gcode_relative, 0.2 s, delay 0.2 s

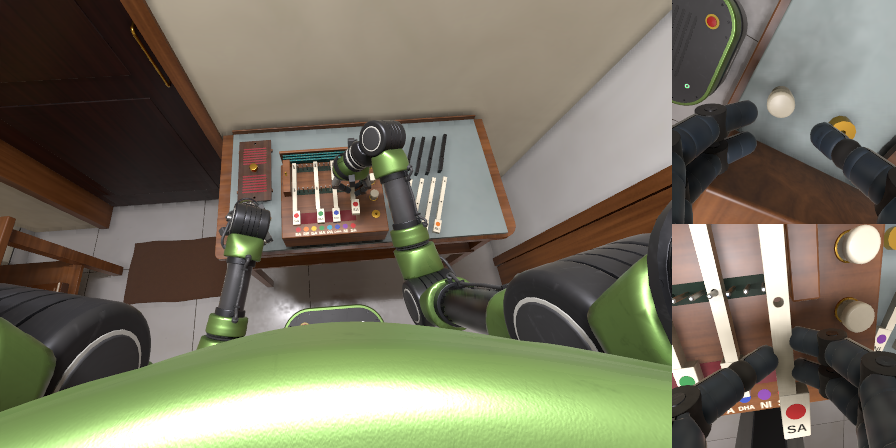R 480 -80 174, 2 -9 -100, -1 -100 9, 6, tips 0 -12 144, 12 11 146, -12 11 146. L 402 194 99, 0 0 -100, 90 43 0, 35, tips 0 26 145, 12 -25 146, -12 -26 146. Base. Camera 89 -3 918, 36 -3 -93, -8 -100 0

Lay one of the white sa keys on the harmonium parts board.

T1 G91 G1 X-2.2 Y-49.7 Z-1.6 A-0.3 B0.5 C-3.5 S0.0
T1 M100 (thumb) 0.0 -1.0 1.0
T1 M100 (index) 0.0 1.0 1.0
T1 M100 (middle) 0.0 1.1 1.0
T2 G91 G1 X9.9 Y-35.0 Z21.2 A0.0 B0.0 C0.0 S34.5
